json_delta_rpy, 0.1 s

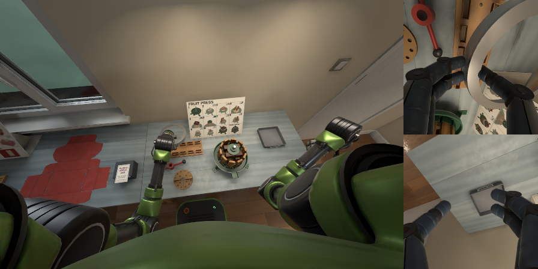R 336 -631 314, 16 -5 -99, 27 96 0, 55, tips 0 -37 146, 12 35 147, -12 36 147. L 509 134 174, 16 -4 -99, 98 9 16, 12, tips 0 14 145, 12 -15 146, -12 -14 146. Base. Head -6 59. Camera 101 -8 950, 51 -5 -86, -10 -99 0

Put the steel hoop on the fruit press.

{"right": {"position": {"x": 0.0, "y": -0.3, "z": -0.2}}, "left": {"position": {"x": -8.7, "y": -19.5, "z": 6.6}, "rotation": {"roll": 0.2, "pitch": -0.3, "yaw": -2.4}, "grip": 0.00}}
